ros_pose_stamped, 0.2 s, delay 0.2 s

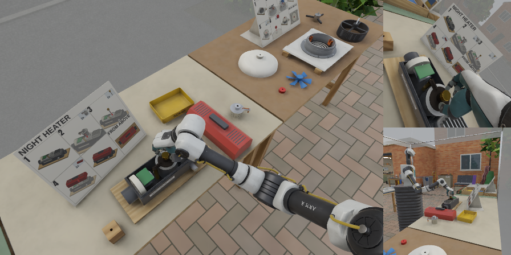R 561 -402 136, 0 0 -100, 100 1 0, 20, tips 16 22 124, 15 71 125, 6 44 69, -10 41 60, -21 39 55. Base. Camera 314 2 931, 19 -56 -80, -95 -31 -1
pose: {position: {x: 0.5608, y: -0.4017, z: 0.1362}, orientation: {x: -0.704, y: -0.710, z: 0.000, w: 0.002}}
gripper: {position: 0.0202}
thumb: {thumb_x: 0.0155, thumb_y: 0.0224, thumb_z: 0.1238}
index: {index_x: 0.0151, index_y: 0.0709, index_z: 0.1253}
middle: {middle_x: 0.0061, middle_y: 0.0444, middle_z: 0.0685}
ring: {ring_x: -0.0099, ring_y: 0.0410, ring_z: 0.0600}
little: {little_x: -0.0213, little_y: 0.0395, little_z: 0.0546}
base: {forward: 0.0000, left: 0.0000, turn_left: 0.000}

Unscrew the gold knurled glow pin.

pose: {position: {x: 0.5620, y: -0.4016, z: 0.1344}, orientation: {x: -0.946, y: -0.325, z: 0.002, w: 0.000}}
gripper: {position: 0.0214}
thumb: {thumb_x: 0.0151, thumb_y: 0.0220, thumb_z: 0.1243}
index: {index_x: 0.0150, index_y: 0.0714, index_z: 0.1249}
middle: {middle_x: 0.0061, middle_y: 0.0448, middle_z: 0.0723}
ring: {ring_x: -0.0098, ring_y: 0.0404, ring_z: 0.0650}
little: {little_x: -0.0213, little_y: 0.0395, little_z: 0.0588}
base: {forward: -0.0001, left: -0.0001, turn_left: -0.001}
